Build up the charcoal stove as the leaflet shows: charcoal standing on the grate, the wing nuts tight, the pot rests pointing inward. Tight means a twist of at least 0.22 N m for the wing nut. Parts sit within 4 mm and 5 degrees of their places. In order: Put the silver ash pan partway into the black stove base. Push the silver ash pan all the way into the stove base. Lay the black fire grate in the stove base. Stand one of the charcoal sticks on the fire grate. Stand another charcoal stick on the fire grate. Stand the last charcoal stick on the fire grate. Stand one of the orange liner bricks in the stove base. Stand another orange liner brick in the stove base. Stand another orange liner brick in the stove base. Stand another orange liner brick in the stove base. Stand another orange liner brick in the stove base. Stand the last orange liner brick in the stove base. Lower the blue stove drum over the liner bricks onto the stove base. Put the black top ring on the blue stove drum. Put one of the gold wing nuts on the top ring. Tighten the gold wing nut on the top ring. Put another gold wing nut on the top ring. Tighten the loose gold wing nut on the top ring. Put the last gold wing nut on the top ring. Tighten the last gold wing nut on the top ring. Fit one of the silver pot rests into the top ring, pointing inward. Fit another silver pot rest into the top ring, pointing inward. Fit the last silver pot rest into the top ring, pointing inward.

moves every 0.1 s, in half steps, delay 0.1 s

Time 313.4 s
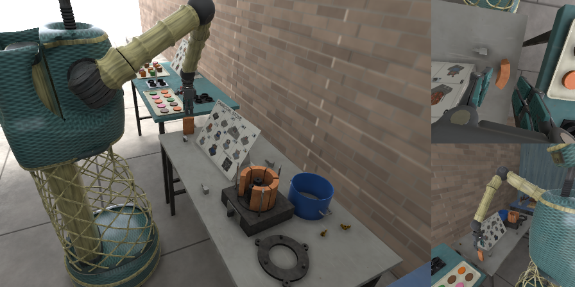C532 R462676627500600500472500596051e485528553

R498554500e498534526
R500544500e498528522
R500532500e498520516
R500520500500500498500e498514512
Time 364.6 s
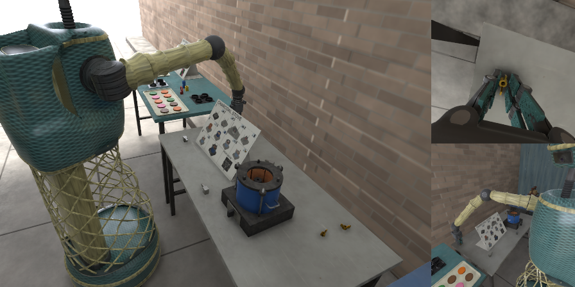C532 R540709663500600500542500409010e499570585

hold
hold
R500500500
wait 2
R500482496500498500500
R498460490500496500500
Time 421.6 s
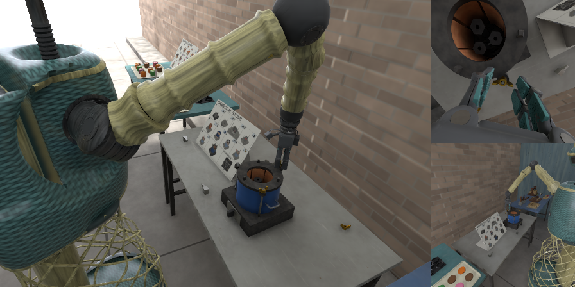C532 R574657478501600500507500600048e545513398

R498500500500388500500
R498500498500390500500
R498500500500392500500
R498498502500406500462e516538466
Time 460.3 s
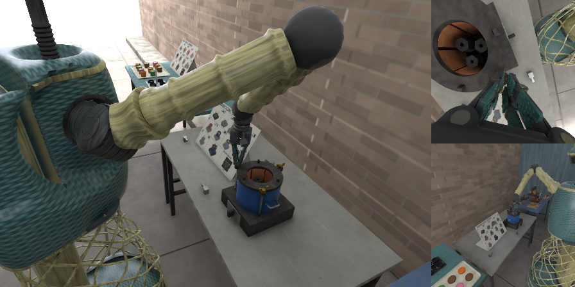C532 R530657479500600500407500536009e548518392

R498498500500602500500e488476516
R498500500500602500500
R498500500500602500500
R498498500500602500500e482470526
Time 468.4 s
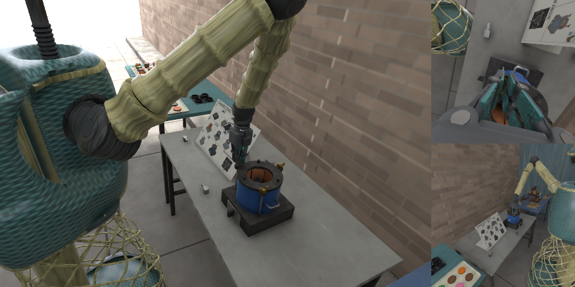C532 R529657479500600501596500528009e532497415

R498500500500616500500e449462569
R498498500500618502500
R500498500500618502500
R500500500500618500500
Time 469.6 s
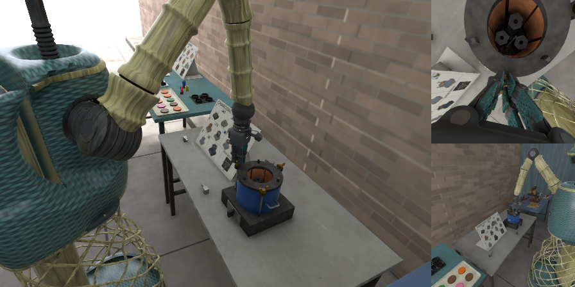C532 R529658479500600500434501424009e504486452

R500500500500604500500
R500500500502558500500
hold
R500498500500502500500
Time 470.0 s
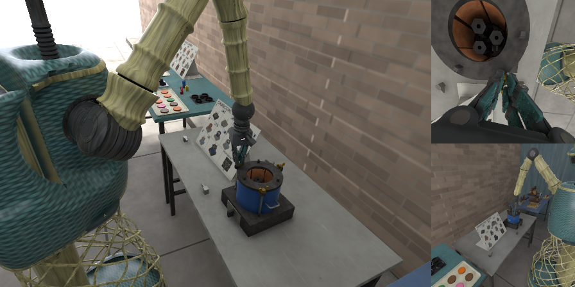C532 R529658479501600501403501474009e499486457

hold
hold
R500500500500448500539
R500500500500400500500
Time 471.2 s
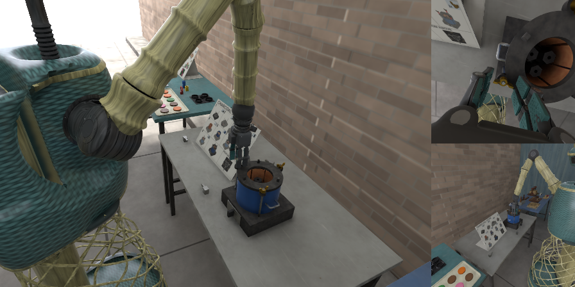C532 R529658479500600501549501413048e513487440

R500500500500382498500e555524433
R498502500500384500500
R500500500500386500500
R500500500500384498500e553542425
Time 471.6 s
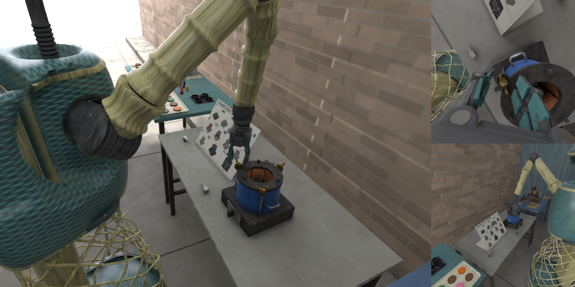C532 R530658479500600501600500496048e528494421

R500498500500386498500
R500498500500388500500
R500500502500392500500e541542449
R498502502500392500500
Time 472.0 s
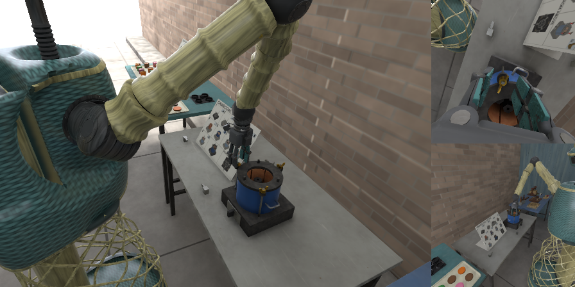C532 R530657479500600501576499565048e536501409

R498500500500392498500e531538458
R498500500500392498500
R498500500500394500500e522534466
R500500500500396500500e520534468
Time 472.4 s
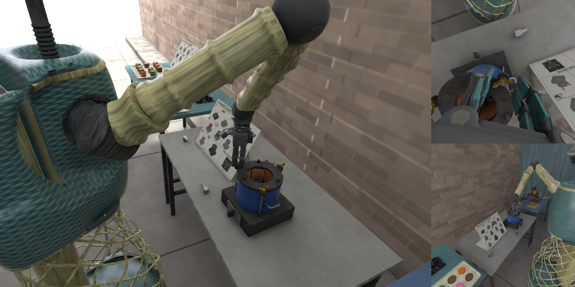C532 R529658479500600501504499600048e543510400

R500500500500398500500e518530472
R498500500500398498500e516528476
R498500502500398498500
R498500502500398500500e512524480
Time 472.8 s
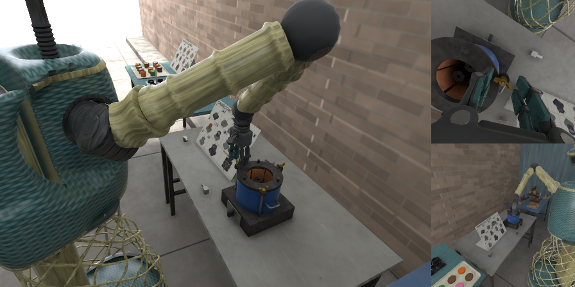C532 R529658479501600501425500566048e548517393

R500498502500400500461
R500500498500426500500e508518486
R498500500500466500500
hold
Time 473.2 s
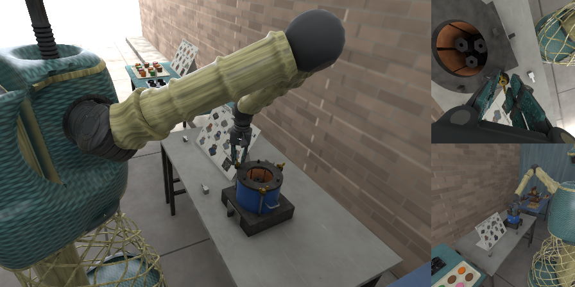C532 R530658479500600501402500519009e549521390

hold
R500498500500528500500
R500498500500570500500e494488510
R498498502500596500500
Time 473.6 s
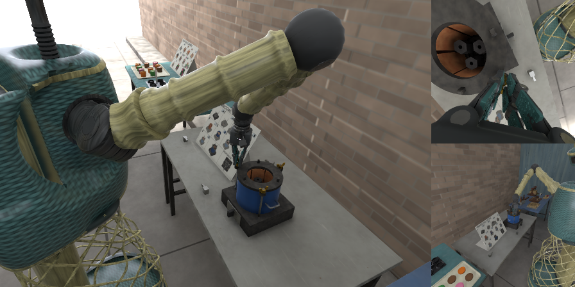C532 R530658479500600501406500534009e549520391

R498498502500602500500e488478520
R498498500500602500500
R498500500500602500500e486476522
R498500500500604500500
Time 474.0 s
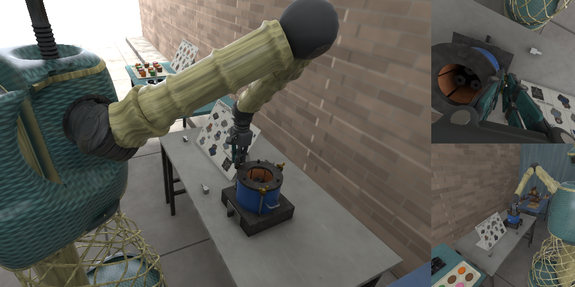C532 R530658479501600501456500590009e547515394

R498500502500604502500
R500498502500602502500e482472528
R500498500500604500500e480470530
R500500500500606500500
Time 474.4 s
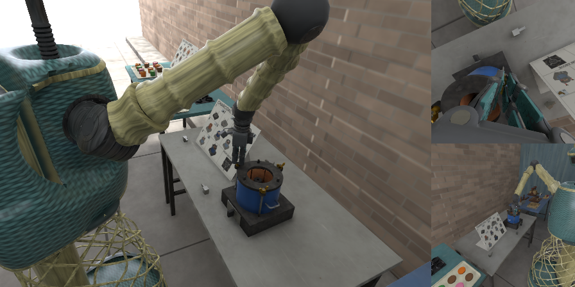C532 R529658479500600501532500595009e543509400

R500500502500606500500e469462544
R500498502500610500500
R500498500500612500500e459458555
R500500500500616500500
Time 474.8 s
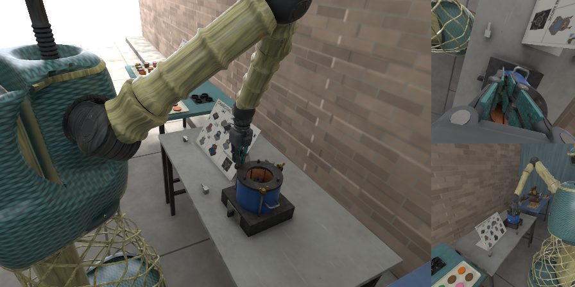C532 R530658479500600501591500541009e536501410

R498500500500616500500e449458571
R498498500500616500500
R500498500500618500500
R498498500500618502500
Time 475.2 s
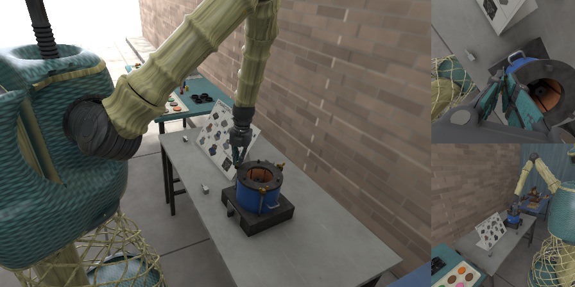C532 R530658479500600501584500445009e522490429

R498500500500618502500e451480561
R500500500498618500500
R500500502498618500500
R500498502500616500500e465492544
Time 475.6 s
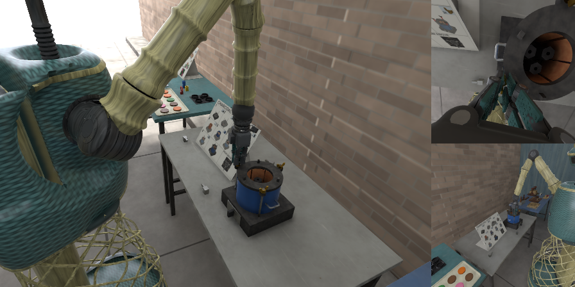C532 R530658479500600500520500402009e513487440

R500498500502616500500
R500500500502616500500
R498500502500616502500
R498500502500618502500
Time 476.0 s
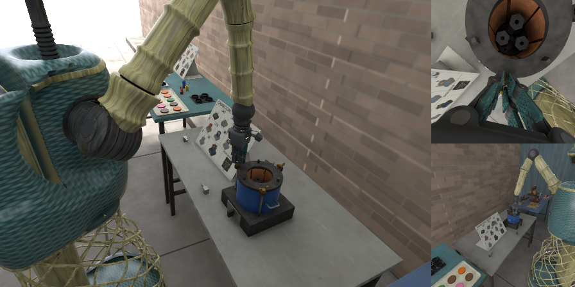C532 R529658479500600501428500431009e504486452

R500500500500606500500
R500500500500562500500
R500500500500520500500
hold
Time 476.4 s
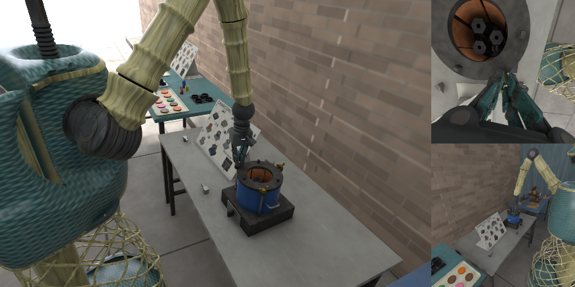C532 R529658479500600500403500474009e500486457

hold
R500500500500450500539
R500500500500400498500e531500462
R500500498500382498500
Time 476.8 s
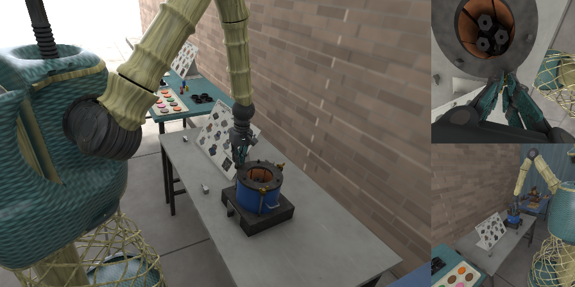C532 R530658479500600500413500451017e501486456

R500498498500382500500
R498498502500384500500
R498500502500384500500
R500500500498384500500
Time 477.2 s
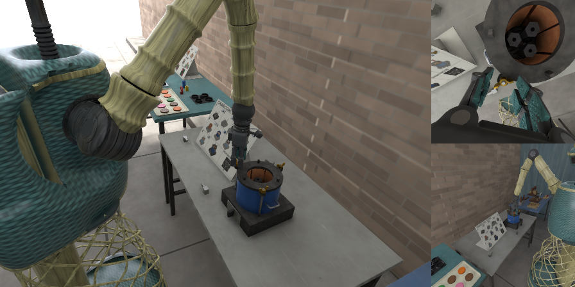C532 R529658479500600501496501400048e510487444

R500500500500384498500e543512447
R500500498500384498500
R500500500500384500500
R500500500500384500500
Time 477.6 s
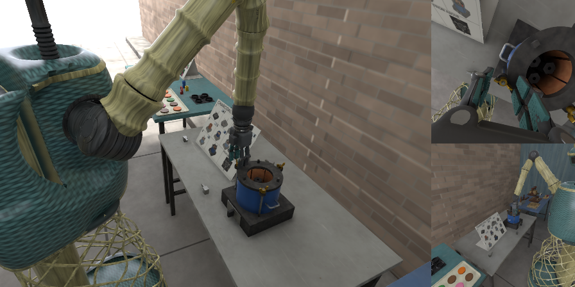C532 R530658479501600501567500426048e517489435

R500500500500390500460e553530431
R498498502500432500460e535522454
R498498502500478500460
R500500500500498498479
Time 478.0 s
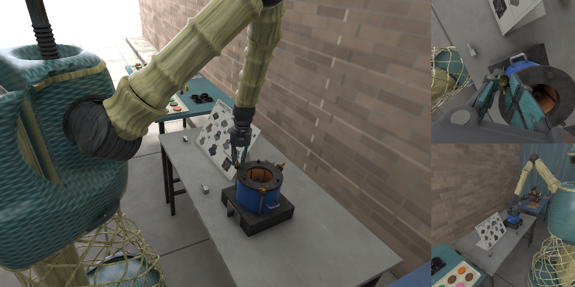C532 R530658479500600501598500481004e528494421

hold
hold
R500500500500508500500
R500500500500538500500
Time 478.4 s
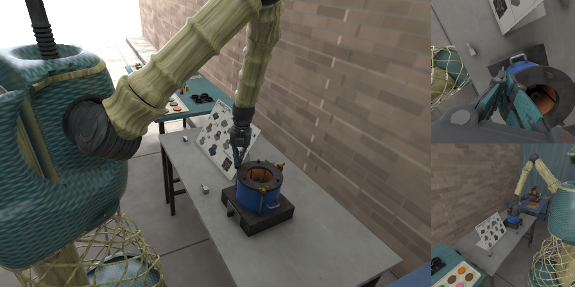C532 R530658479500600501598500479003e527494422

R498500500500572500500e469482540
R498500500500590500500
R498500500500586500500
R498500502500554500500
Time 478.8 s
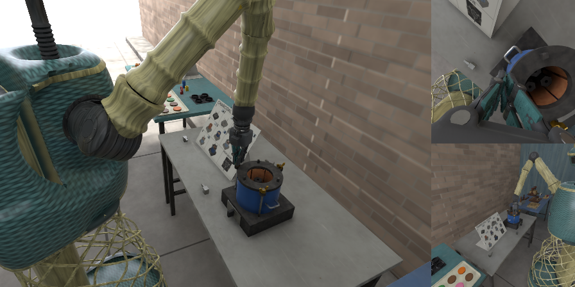C532 R530658479500600501576500435003e522491429

hold
hold
R498500502500506500514
R498500502500506500512
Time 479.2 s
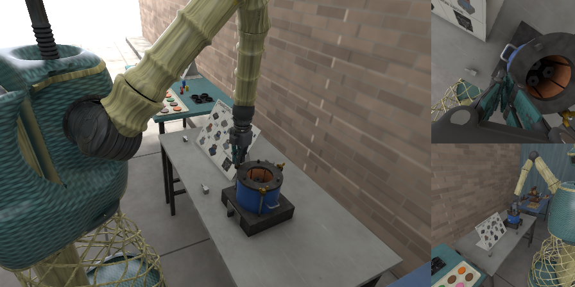C532 R530658479501600501566500425003e518489434

hold
hold
hold
hold
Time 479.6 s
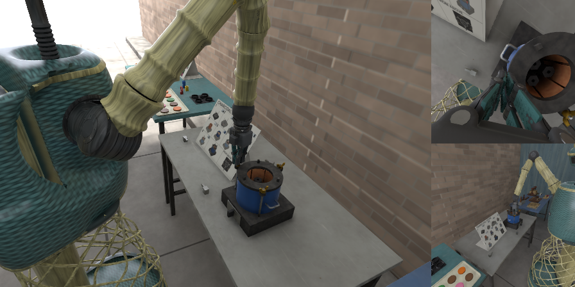C532 R530658479501600500565500424008e518489434

R500500500
hold
hold
hold
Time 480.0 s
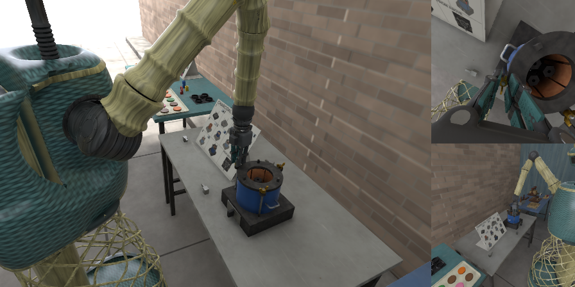C532 R530658479501600501564500423018e518489434

hold
R502480502
R510462504500504500524
R532456518500516500500
R557464539500530500500
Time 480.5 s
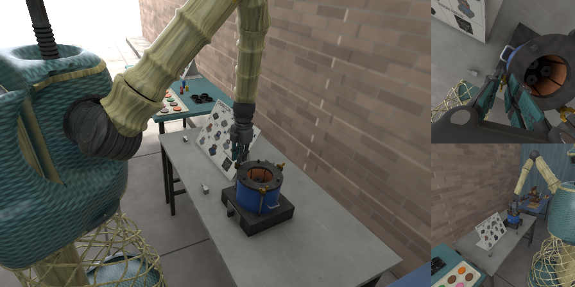C532 R531654479501600501563500422019e518487430

R581480559500542502500e526522498
R593494571500548502500e532534522
R593498579500552500500e525536542
R589496585500552498500e517536554
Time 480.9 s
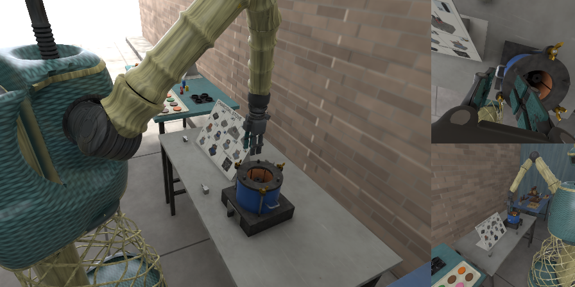C532 R547649491500600500538500408042e522491429

R581496591500552498500
R575500593502552498500
R569518595502550498500
R561538595502548498500e511566588
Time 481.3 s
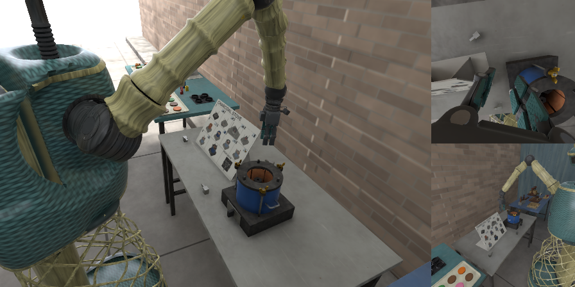C532 R565648510500600500499500400042e525499443

R553558593500546498500e513578590
R545572589500542498500e511586590
R535584584502538498500e507592586
R529592574502532498500
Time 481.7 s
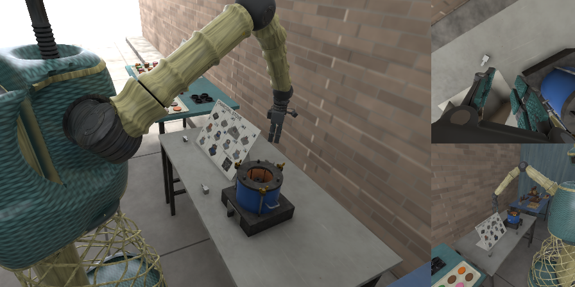C532 R578662533500600499461499408042e528522467

R521596556502524498500
R513592540502518498500
R508580528502512498500
R504564520502508498500
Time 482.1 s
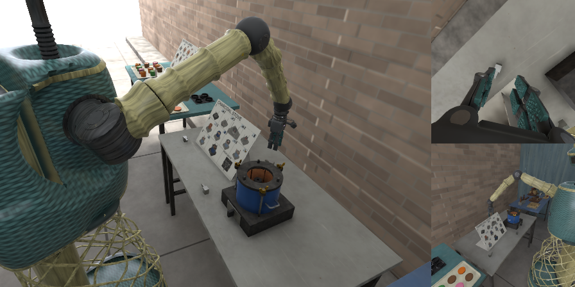C532 R583680543499600500446499416042e530537477

R502546510
R502528504502502498500
R500514502
R500504500
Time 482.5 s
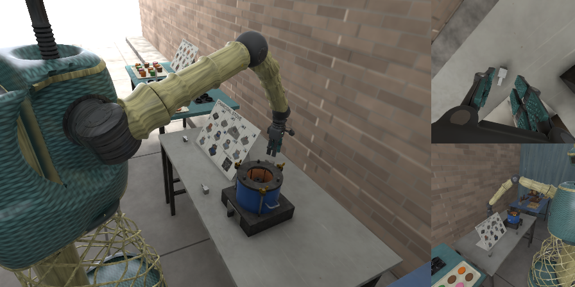C532 R583691546500600500443500418042e530547481

hold
hold
R500500500
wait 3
R500514500
